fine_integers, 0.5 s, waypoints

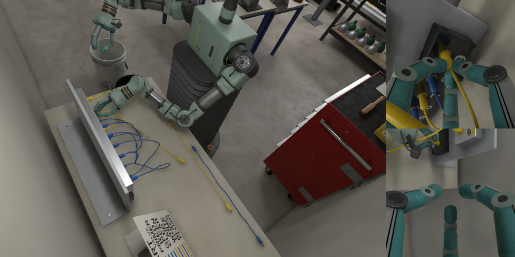R 544 -216 293, 59 47 -65, 80 -45 40, 26, tips 0 -21 147, 18 11 146, -18 11 146. L 647 -42 78, 92 2 -39, -20 -85 -50, 6, tips 0 11 147, 11 -7 146, -8 -4 146. Base. Camera 787 646 1018, -44 -35 -83, -81 55 20
54439,-21597,29331,-23000,-16270,-12846,2644,0,-2126,14660,1818,1080,14635,-1841,1061,14631,64721,-4242,7760,-22931,6494,-15091,622,0,1109,14654,1140,-725,14628,-781,-391,14589,0,0,0

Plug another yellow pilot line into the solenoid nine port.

54446,-21598,29322,-23008,-16277,-12831,2650,0,-2091,14675,1786,1044,14637,-1848,1042,14661,60769,-3246,9953,-22923,6486,-15090,2766,0,2146,14627,1861,-1039,14630,-1815,-1096,14655,-9,16,0
